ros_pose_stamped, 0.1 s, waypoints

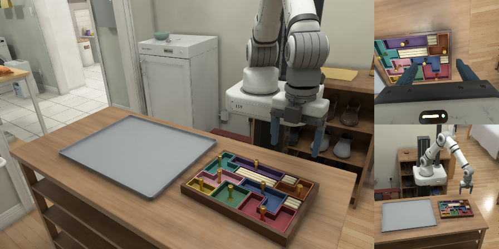R 537 276 1023, 0 1 -100, 8 100 1, 87. Base. Camera 1131 409 1378, -71 -54 -45, -58 81 -6
pose: {position: {x: 0.5371, y: 0.2763, z: 1.0231}, orientation: {x: 0.042, y: 0.999, z: 0.003, w: 0.001}}
gripper: {position: 0.0871}
base: {forward: 0.0000, left: 0.0000, turn_left: 0.000}

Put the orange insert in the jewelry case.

pose: {position: {x: 0.5219, y: 0.2287, z: 1.0731}, orientation: {x: 0.034, y: 0.999, z: 0.002, w: -0.001}}
gripper: {position: 0.1096}
